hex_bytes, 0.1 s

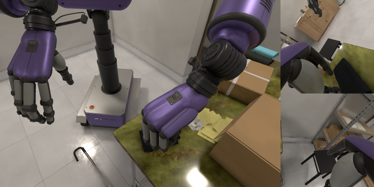R -310 441 417, 0 100 0, -8 0 -100, 168, tips 26 -18 216, 37 182 218, 7 183 219, -22 184 213, -49 181 180. L 81 524 286, 4 99 -16, 96 1 29, 32, tips 34 -32 218, 37 -104 220, 10 -76 130, -17 -71 117, -37 -68 105. Camera 1355, 1 71 71, 100 -1 0

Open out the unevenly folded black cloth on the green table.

8007FF80080080080000080080080080080080080080080080080080080080080081F80A87A8077DA7F6D02800800800800800800800800800800800800800800800
